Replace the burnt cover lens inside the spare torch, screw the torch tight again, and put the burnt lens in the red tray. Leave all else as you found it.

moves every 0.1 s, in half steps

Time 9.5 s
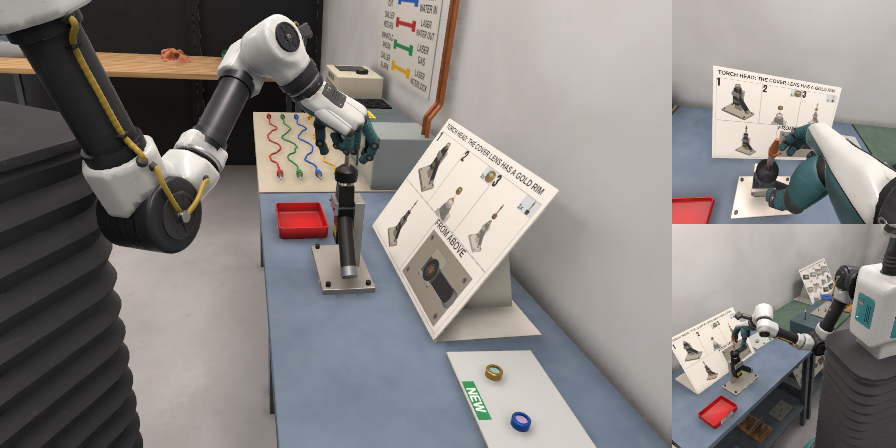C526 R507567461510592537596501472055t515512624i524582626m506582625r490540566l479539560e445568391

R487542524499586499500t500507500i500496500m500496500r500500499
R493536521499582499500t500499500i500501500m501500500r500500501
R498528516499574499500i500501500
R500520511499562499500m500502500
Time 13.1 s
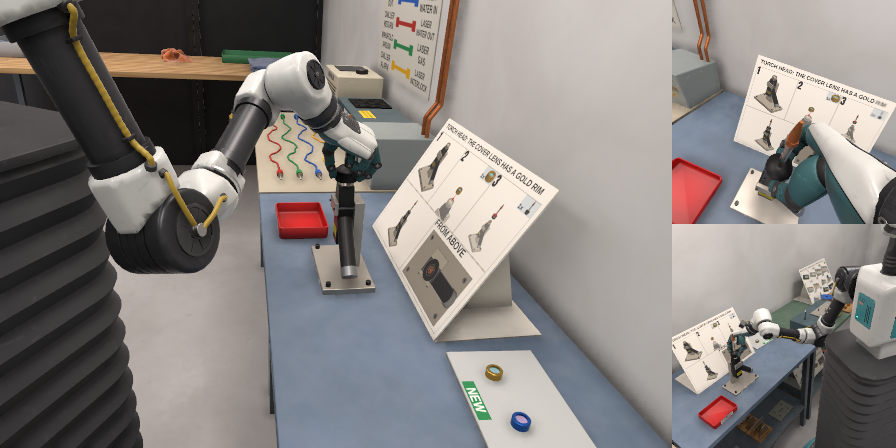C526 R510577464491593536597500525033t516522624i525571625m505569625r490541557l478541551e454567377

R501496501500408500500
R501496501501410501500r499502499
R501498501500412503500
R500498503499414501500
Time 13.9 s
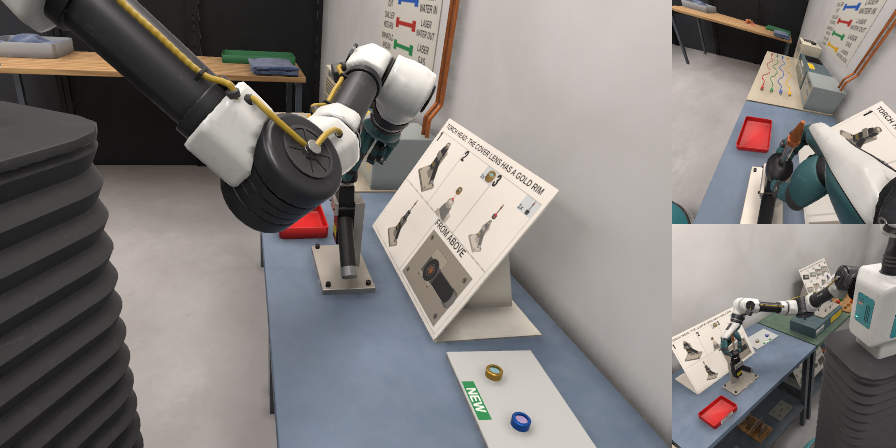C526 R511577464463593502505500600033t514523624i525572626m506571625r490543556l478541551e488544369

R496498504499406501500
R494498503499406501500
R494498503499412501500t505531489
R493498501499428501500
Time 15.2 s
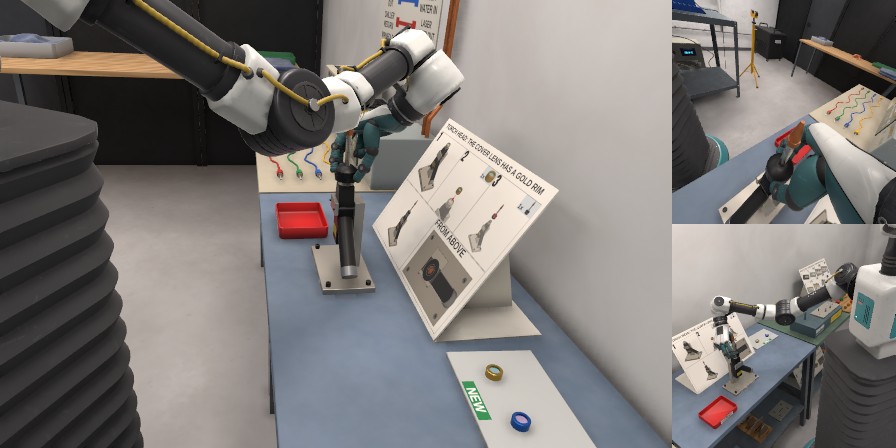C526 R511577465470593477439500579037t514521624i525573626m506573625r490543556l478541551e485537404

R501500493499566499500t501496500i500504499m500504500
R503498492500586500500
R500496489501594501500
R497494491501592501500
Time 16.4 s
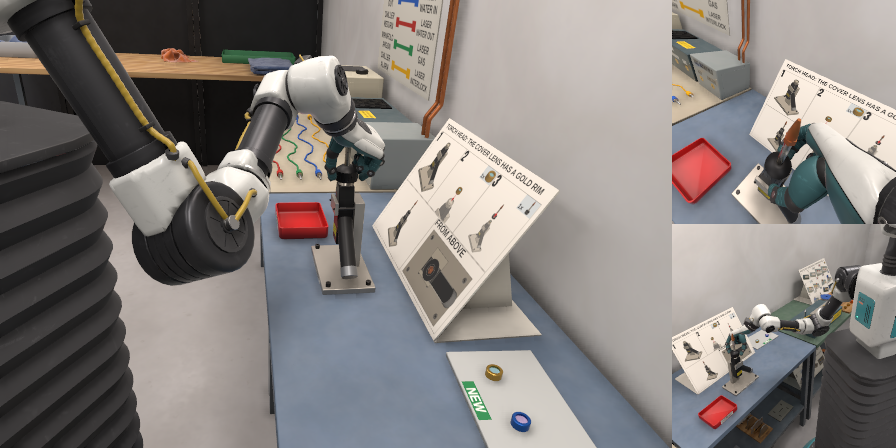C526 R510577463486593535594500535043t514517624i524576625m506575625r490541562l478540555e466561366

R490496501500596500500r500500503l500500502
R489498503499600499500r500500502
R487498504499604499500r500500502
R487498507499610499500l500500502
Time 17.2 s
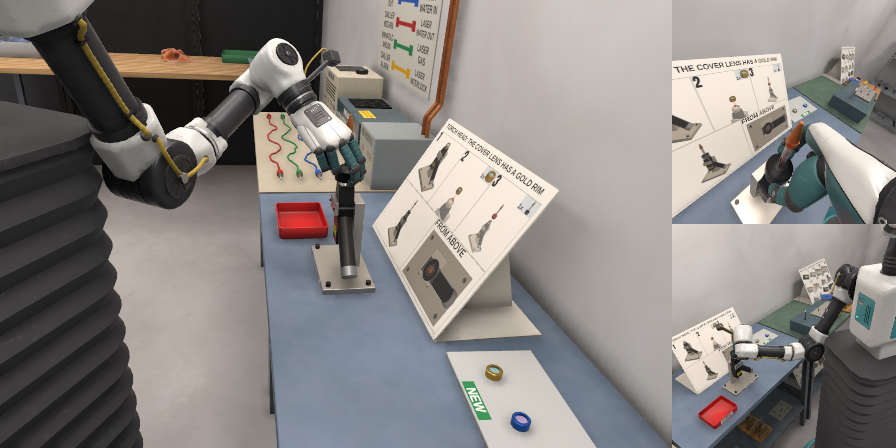C526 R509577464532593521554500416043t514518624i524576625m506576625r490540566l478540559e439561411

R497494500500528500500
R496494499500512500500
R497496500t501500500
Rt501501501
hold
Rt500505500i499495500m500495500
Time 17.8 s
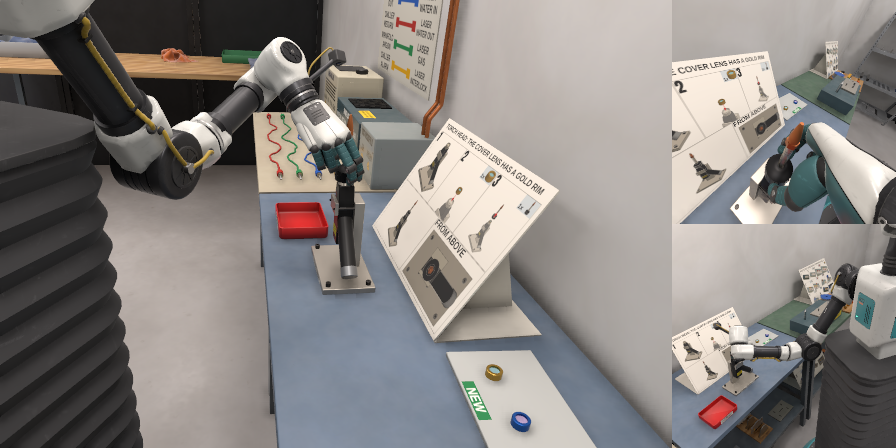C526 R509577464533593518547500412044t515517625i524576625m506576625r490540566l479540559e441559415

R496496499500498500500t500502500
R496496499500496500500t500501500i500495500m500495500
R497496497500494500500i500496500m500495500
R499496499500492500500i500501500m500495500
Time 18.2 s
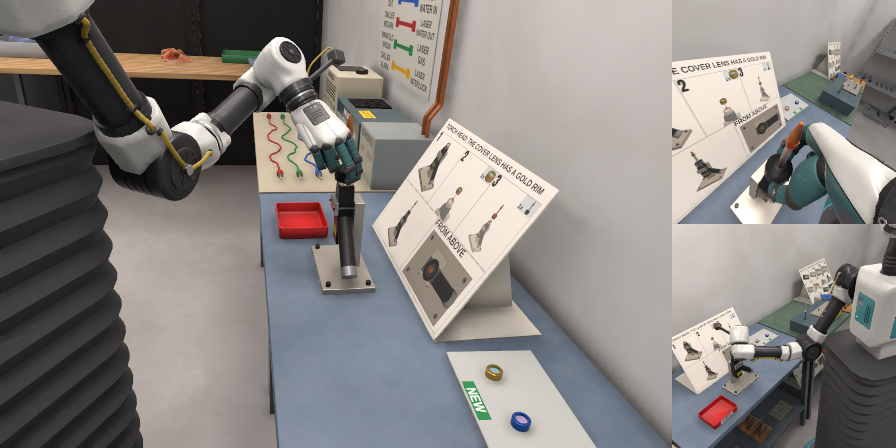C526 R509577464532593518549500413038t515518625i524571625m506570625r490540566l479540559e440559414

R499496499501482499500i500501500m500498500
R500496500501468499500t501512498i499495499m500497499r500500499l500500499
R503498497500442500500t502521495i499490498m500493497r500500497l500500497
R504496496500418500500t501516497i499492499m500494498
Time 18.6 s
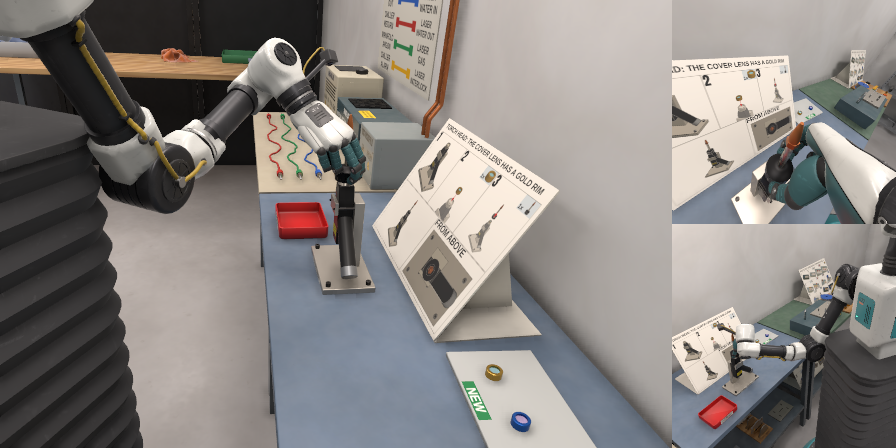C526 R509577464527593526569500428035t515521624i523571625m506569625r490540565l479540558e439563408

R509496494500400500500t501517496i499492498m500492497r500500497
R511496497501392499500t501518496i499491498m500491497r500500497l501501498
R510496499501394499500t502520495i499491498l501501498
R507496501501400499500t502525494i499490498m500491497r500500497l501501498
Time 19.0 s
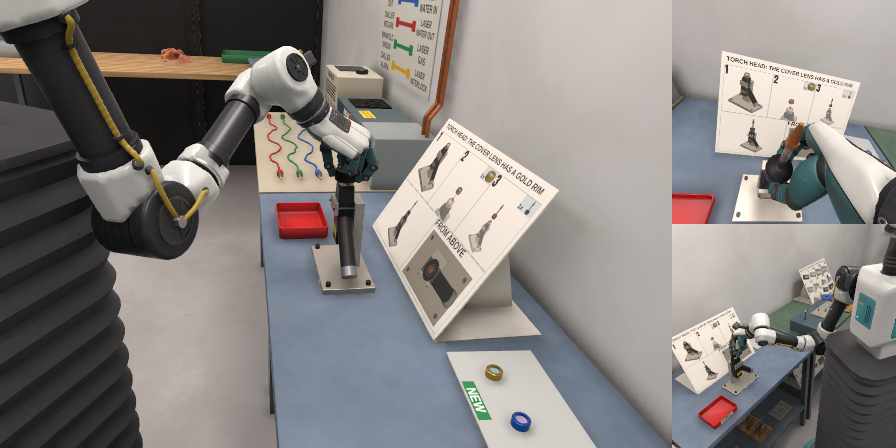C526 R510577464502593538600500495034t515520624i523570625m506568625r490540561l479540555e448568384

R507496504500406500500t502527492i499489497m500490496r500501497l500500498
R506496506500410500500l500500498
R506494506500410500500t502526493r500501497l500500498
R504494507501412501500
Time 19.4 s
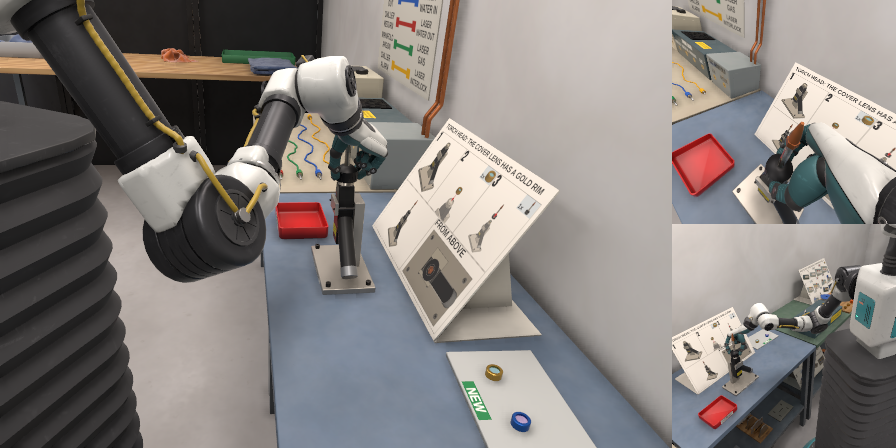C526 R510577464478593530581500559033t515521624i524570625m506569625r490541558l479541552e472557364

R504494507501414501500
R503494509501414501500m499488496r500501499l500501499
R503496509500416500500
R501496510500416500500
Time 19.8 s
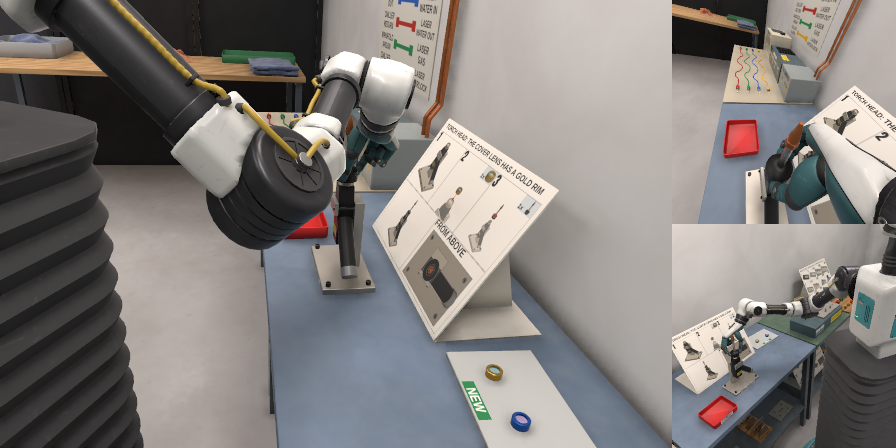C526 R511577465464593511530501595033t515521624i524570625m506569625r490541557l478542551e486545365

R501496510500414500500i499488497r500502499
R498496510501408501500
R496496510500406500500
R494496508500410500500
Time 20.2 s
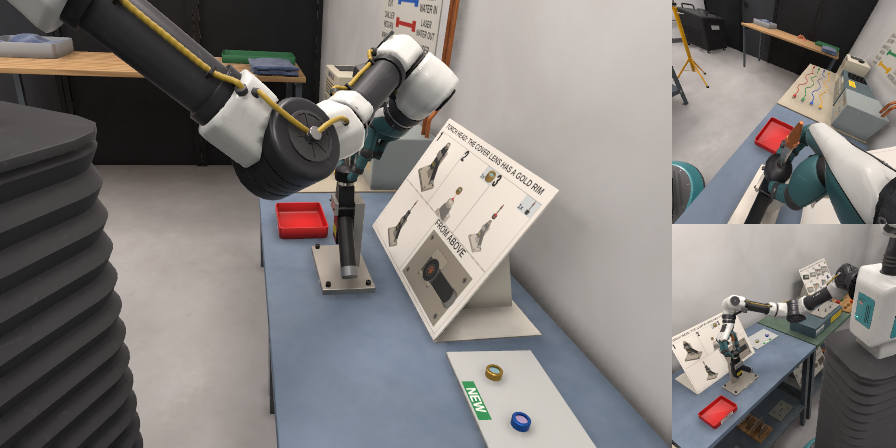C526 R511577465465593488467500594033t516521624i524570625m506568624r490543556l478542551e487543389

R493496507499424501500
R493494504499450501500
R493494501497474500500t499526493i498488497m500491497
R494496500499490499500
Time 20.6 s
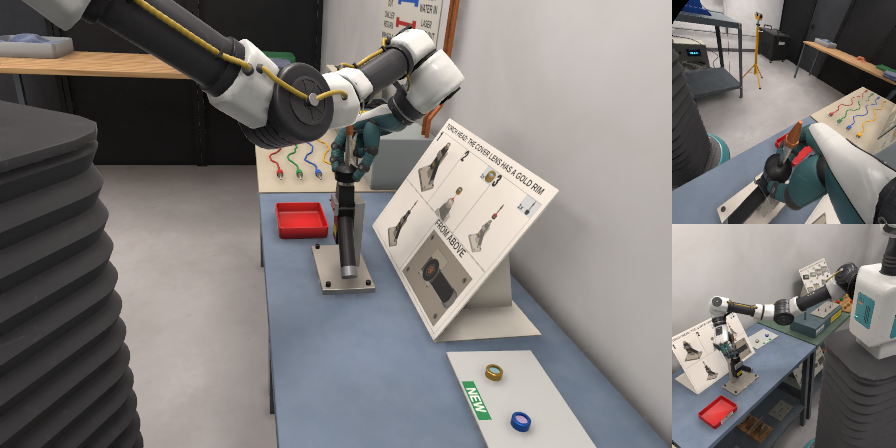C526 R511577466472593475433499574033t517521624i524570625m505568625r490543556l478542551e485536408

hold
hold
R497496500t499516496i499493498m500494498
R499496499497506500500t500503500i500499500m500499500
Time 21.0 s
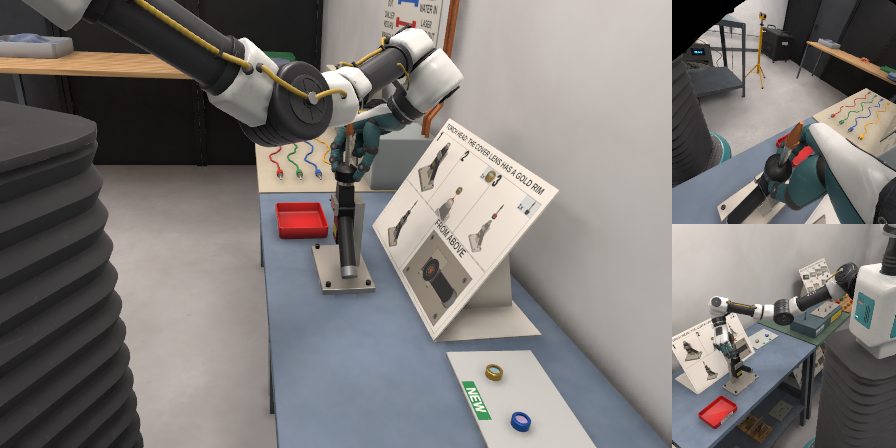C526 R511577466472593475432499573033t516521624i524570625m505568625r490543556l478542551e485536408

R497494497497522500500t500498500i500502500m500502500
R500496494499540501500t500496500i500504500m500504500
R502498490500564500500t501497500i500504500m500504500
R500498489500584500500t501498500m500503500
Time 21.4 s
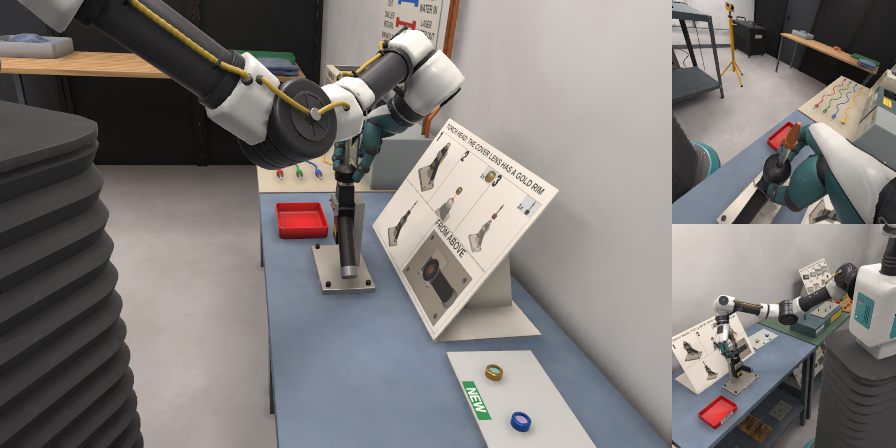C526 R511577466467593483455500589041t516517624i524574625m505572625r490543556l478542551e487541395

R497496489500590500500m500503500r500499502l500499501
R496496490500592500500t499501500m500503500r500498504l500498504
R496498493500590500500r500497505l500499503
R494498494501590501500t499502500m501501500r500499506l501499505
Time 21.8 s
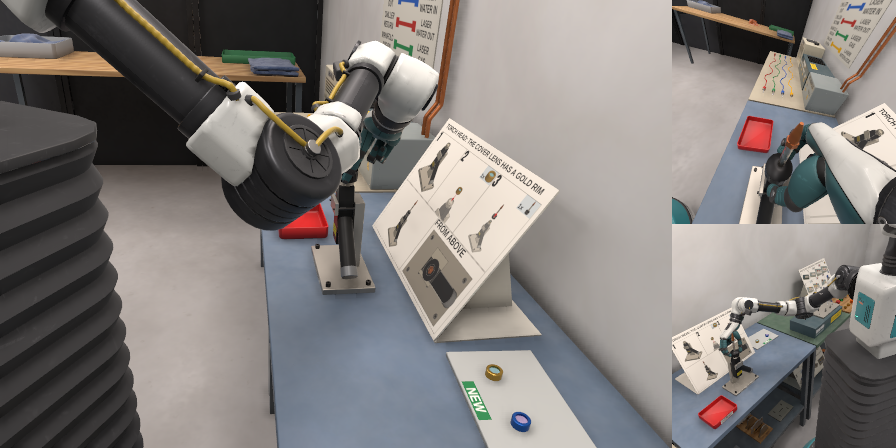C526 R511577464464593506519501598044t515516624i524575625m506575625r490541559l478540554e487545368

R493498496501588501500i499501500m501501500l500500503
R493498496501588501500r500501503l500500503
R493498496500586500500r500500502l500500502
R493498499499586499500r500499502l501499502
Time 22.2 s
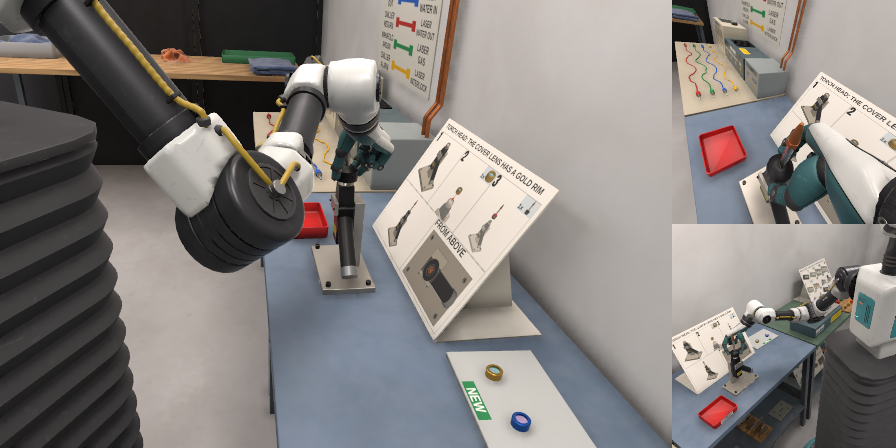C526 R510576464474592528573500568043t515518624i523576625m506576625r490541564l478540558e477553361

R493500499499592499500r500499502l501499502
R493500499499594499500
R492500500497596500500
R490502501499600501500
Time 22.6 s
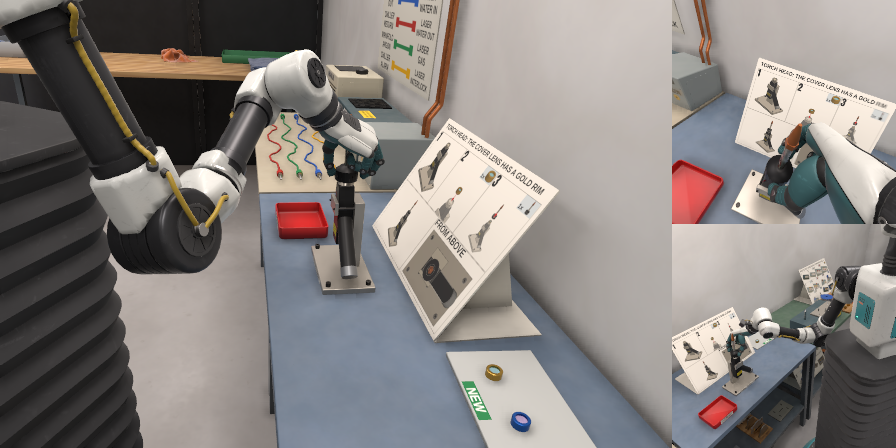C526 R510576464497592539600500508043t515518624i523576625m507576625r490540566l479539560e452567380

R489502503497604503500
R489502506496610501500
R489500508496608501500
R490498507497594500500
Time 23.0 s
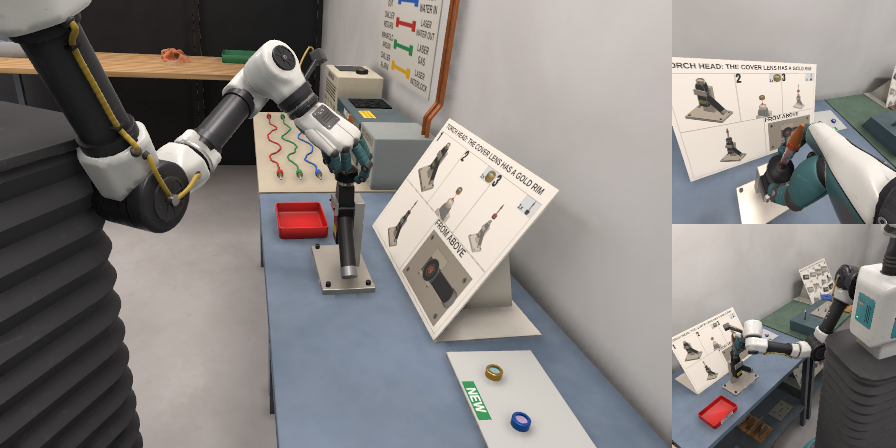C526 R509577465524592530577501437043t515517624i523576625m507576625r490540566l479539560e439565404

R491496503497572500500
R493496501497546500500
R494496500499526501500
hold
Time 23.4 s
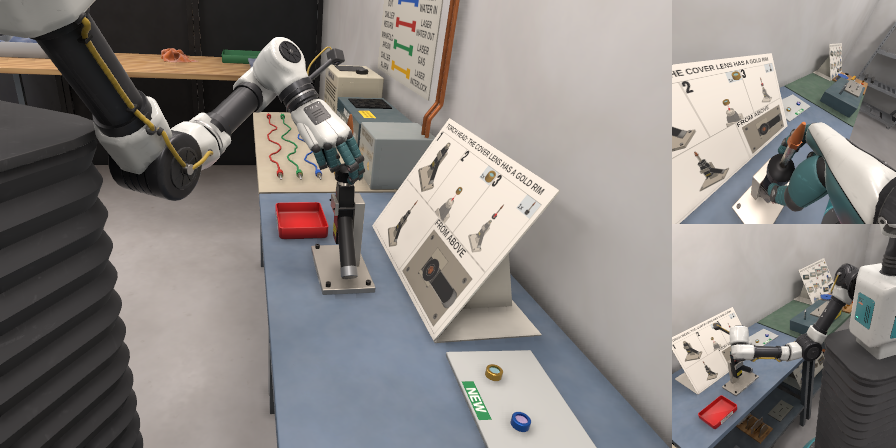C526 R509577465533592518548500412043t515518624i523576625m507576625r490540566l479539560e440559415

hold
R496498501500498500500t500503500i500498500m500498500
R496498501500496500500t500505500i500495500m500496500
R496498499500496500500t500505500m500496500
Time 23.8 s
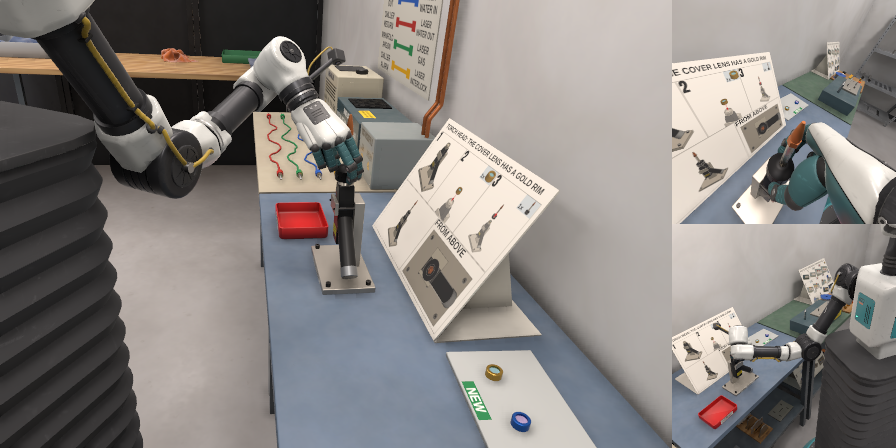C526 R509577465533593518548500412039t515520625i523574625m506574625r490540566l479539560e440559415

R497498497500494500500t500505500i501500500m500499500
R497496497500484500500t500505499i500498500m500498500
R499496496500468500500t501515497i499493499m500494499r500500498l500500498
R501496496500444500500t501524493i498488497m499489496r500500497l500500497
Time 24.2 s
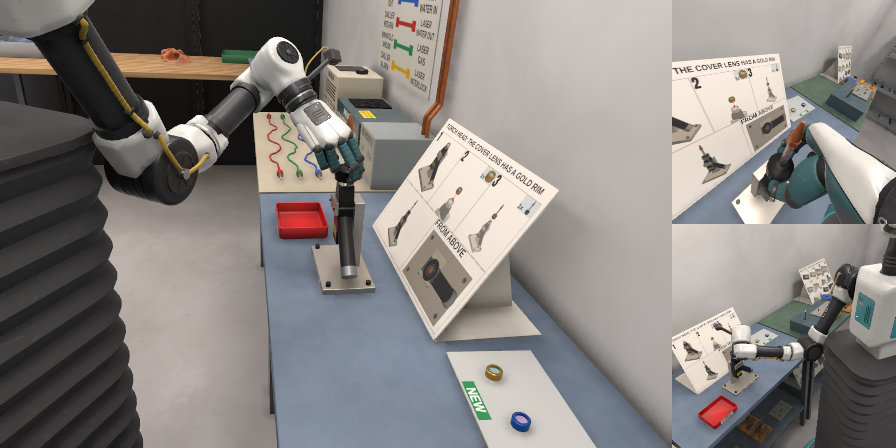C526 R509577465530593522559500419036t516522625i524573626m507573625r490540566l479539559e439561412

R503496494500422500500t501525493i499487497m499488496l501500497
R504496493501400499500t501526492i499486497m500487496r500500497l501501497
R506496494501390499500r500500497
R506496497501392499500l500500498
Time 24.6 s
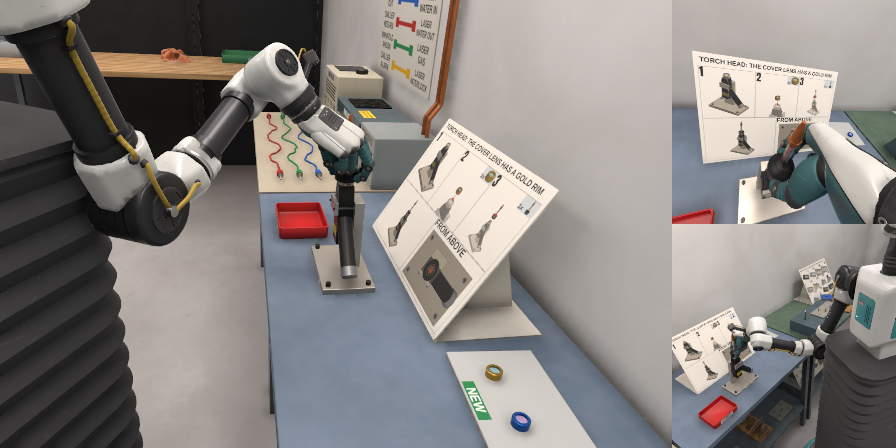C526 R509577464509593536596500474034t516523624i524571625m507572625r491540562l480540555e442568392

R506496497501400499500r500500497l500500498
R506494500500404500500
R504494501500406500500r500500497l500501498
R503494503500410500500
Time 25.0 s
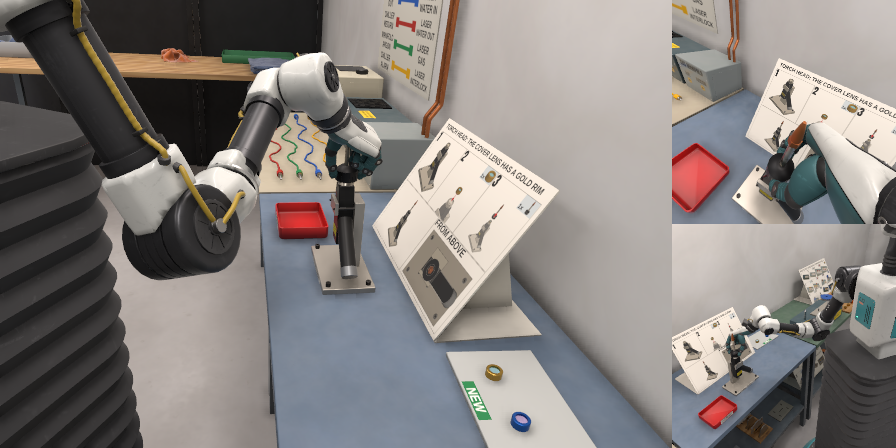C526 R509577464484593534590500543034t516523624i524571625m507572625r491540559l479540553e465562368

R501494504501412501500
R501496504501414501500r499501499l500501499
R503496506501414501500
R503496506500414500500
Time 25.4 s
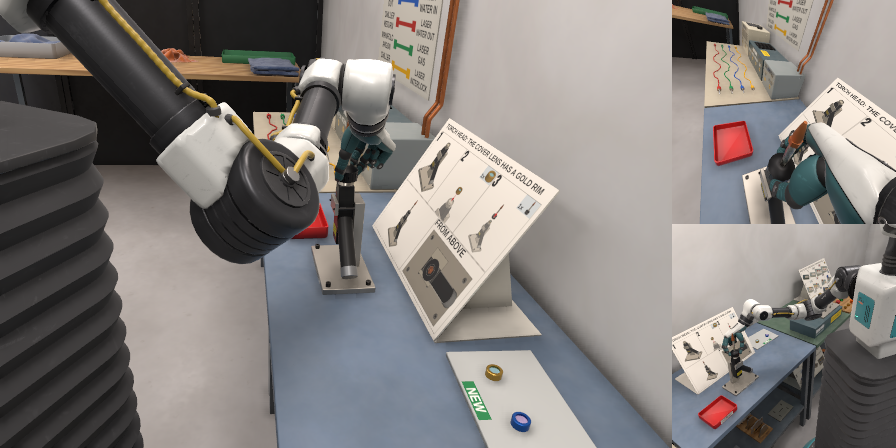C526 R510577464467593517547500588034t515523624i524571625m507572625r490541557l479541552e484547361

R503496506500414500500m499487496r500501499l500501499
R501496507500412503500
R500496508500408503500
R500496508500406500500r500502499
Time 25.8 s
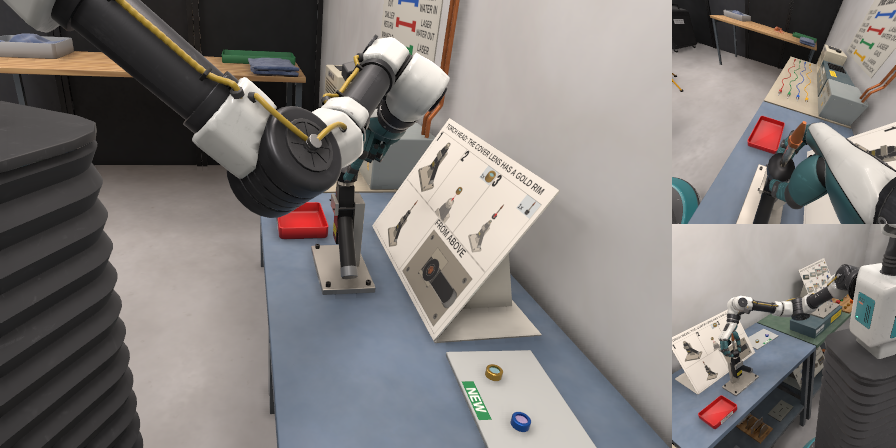C526 R510577464463593493484501599034t515523624i524571625m506572625r490542556l478542551e488544381

R497496508500410500500
R494496506500422500500
R494494503500448500500
R496494501500472500500
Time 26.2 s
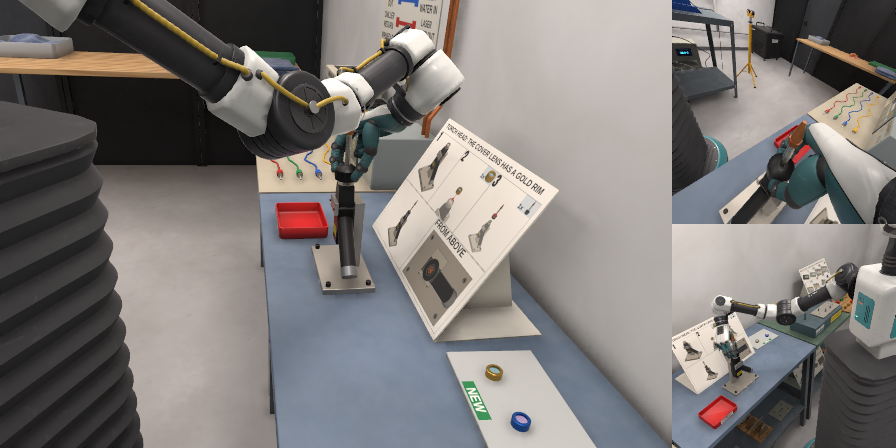C526 R510577465471593476436499577034t516523624i524571625m506572625r490543556l478542551e485537404

R496494501499488499500
hold
hold
R497496500500502500500t500517496i499492498m500492498
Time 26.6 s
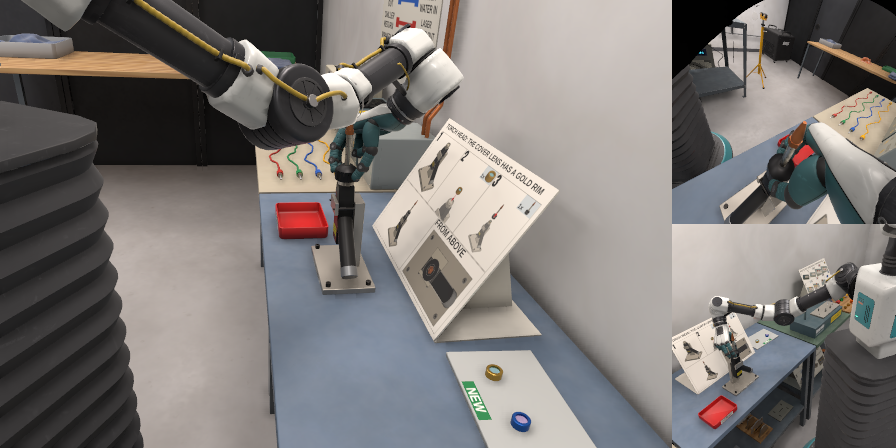C526 R510577465473593474432500573034t516523624i524571625m506572625r490543556l478542551e485536407

R497496500500508500500t500504500i500498500m500498500
R497494500500522500500t500499500i500502500m500502500
R499496499499538499500t500497500i500504500m500504500
R503498494499564499500t500498500i500504500m500504500
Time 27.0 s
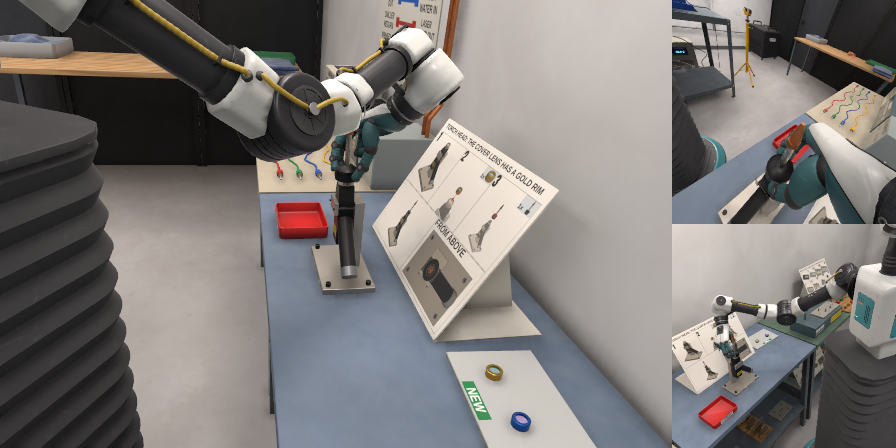C526 R510576465469593479443500582039t516519625i524573625m506573625r490543556l478542551e486539401

R501498493500584500500t501499500m500502500
R499496490501592501500
R496496490501592501500t500499500r500499502l500499501
R496498493500590500500
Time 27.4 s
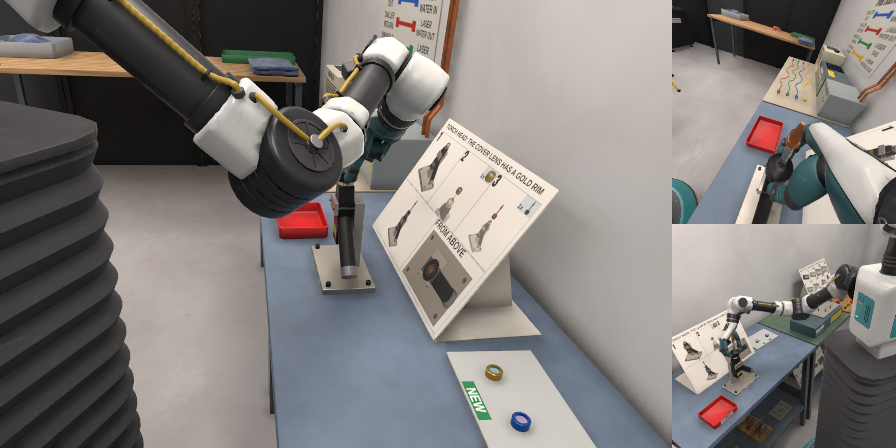C526 R511576464463593500502501600043t516518625i524576626m506576625r490543556l478542551e488544373

R494498494500588500500r500498506l501498505
R493496496501584501500t499500500r500499504l500499503
R493498496503584500500r500497504l501499506
R493498496501586499500r500498503l500499504
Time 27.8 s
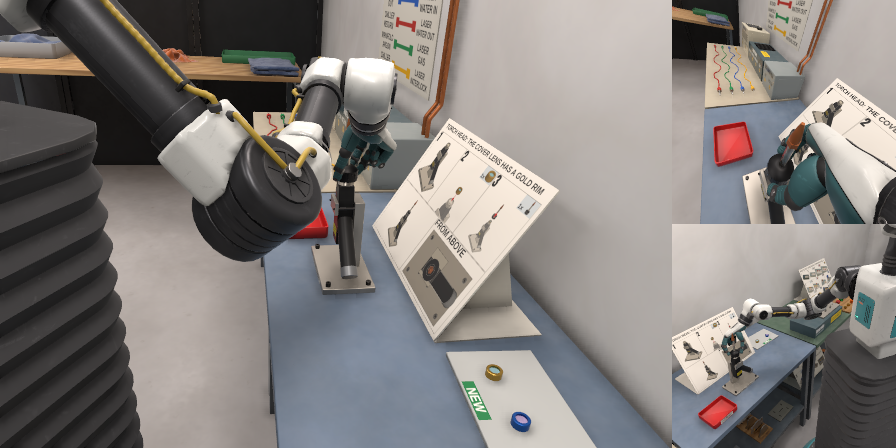C526 R510576464470592523560500580043t515517625i524576626m506576625r490541561l478540555e481549360

R493500496500588500500r500499503l500499504
R494500497499590501500
R493500499497594500500r500500502
R492500500497596500500r500501502
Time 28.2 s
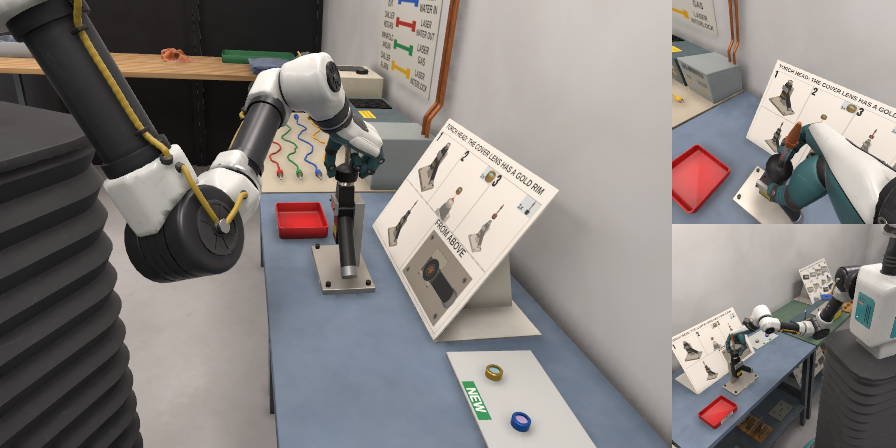C526 R510576464489592537596500527043t515517625i524576626m506576625r490539565l478539559e459565372

R489500503497600500500
R489500503497604500500
R490500504496612501500
R490500507496612501500
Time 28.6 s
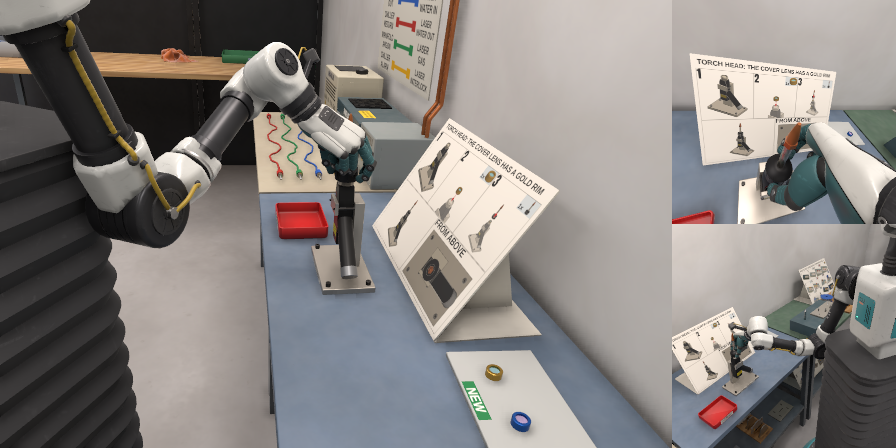C526 R509576464517592535589501454043t515517625i524576626m506576625r490540566l478539559e440567398

R491498508497594500500
R491496506497574500500
R494496503497548500500
R496496501499526501500
